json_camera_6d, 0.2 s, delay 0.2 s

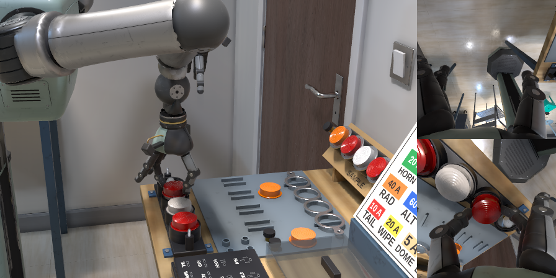R -79 105 1298, 0 93 37, -84 -20 50, 47, tips 0 -34 145, 23 88 140, 0 31 146, -23 92 138. L -31 -171 1658, -1 93 37, 11 37 -92, 126, tips 0 76 145, 23 -100 131, 0 -74 147, -23 -100 131. Base. Camera 646, 1 -93 -37
{"right": {"position": [-0.079, 0.105, 1.298], "rotation": [-0.544, 0.308, -0.781, -0.839, -0.204, 0.504], "gripper": 0.047, "thumb": [0.000, -0.034, 0.145], "index": [0.023, 0.088, 0.140], "middle": [0.000, 0.031, 0.146], "ring": [-0.023, 0.092, 0.138]}, "left": {"position": [-0.031, -0.171, 1.658], "rotation": [0.994, -0.031, 0.101, 0.106, 0.366, -0.924], "gripper": 0.126, "thumb": [0.000, 0.076, 0.145], "index": [0.023, -0.100, 0.131], "middle": [0.000, -0.074, 0.147], "ring": [-0.023, -0.100, 0.131]}, "base": [0.000, 0.000, 0.000]}

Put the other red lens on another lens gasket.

{"right": {"position": [-0.079, 0.114, 1.302], "rotation": [-0.544, 0.308, -0.781, -0.839, -0.204, 0.504], "gripper": 0.032, "thumb": [0.000, -0.029, 0.144], "index": [0.023, 0.093, 0.136], "middle": [0.000, 0.024, 0.145], "ring": [-0.023, 0.094, 0.137]}, "left": {"position": [-0.030, -0.171, 1.659], "rotation": [0.994, -0.031, 0.101, 0.106, 0.366, -0.925], "gripper": 0.126, "thumb": [0.000, 0.076, 0.145], "index": [0.023, -0.103, 0.128], "middle": [0.000, -0.074, 0.147], "ring": [-0.023, -0.103, 0.128]}, "base": [0.000, 0.000, 0.000]}
